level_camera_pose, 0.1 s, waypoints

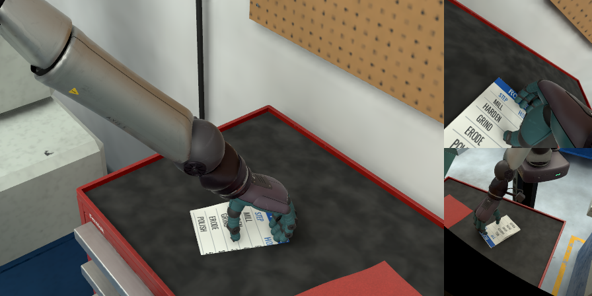R 68 705 713, -2 100 0, 93 2 37, 53, tips 15 8 124, 20 77 125, 4 73 125, -12 69 122, -28 71 109. Camera 720, 1 60 80, 100 -1 0
R517676428498600500593502537053t500500500i500500500m500500500r500500500l500500500

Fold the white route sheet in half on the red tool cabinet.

R515679428496600499593504537060t500501500i500507500m500511500r500513500l500515500
